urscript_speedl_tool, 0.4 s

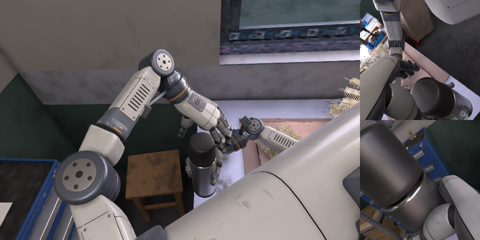R -3 623 330, -40 30 -87, -91 -1 42, 56, tips 15 5 126, 21 75 124, 4 76 125, -12 82 122, -28 87 109. L 9 479 352, 0 100 1, -91 -1 42, 96, tips 15 12 123, 21 -106 124, 4 -106 125, -13 -107 122, -28 -104 102. Camera 830, -7 74 66, 100 10 0

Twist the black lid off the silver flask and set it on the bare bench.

speedl(in_tool([0.000, 0.000, 0.000, 0.00, 0.00, 0.00]), a=5) # right
rq_move(146) # right
set_thumb([0.000, 0.000, 0.000]) # right
set_index([0.000, 0.000, 0.000]) # right
set_middle([0.000, 0.000, 0.000]) # right
set_ring([0.000, 0.000, 0.000]) # right
set_little([0.000, 0.000, 0.000]) # right
speedl(in_tool([0.000, 0.000, 0.067, 0.00, 0.00, 0.00]), a=5) # left
rq_move(0) # left
set_thumb([0.000, 0.000, 0.000]) # left
set_index([0.000, 0.000, 0.000]) # left
set_middle([0.000, 0.000, 0.000]) # left
set_ring([0.000, 0.000, 0.000]) # left
set_little([0.000, 0.000, 0.000]) # left
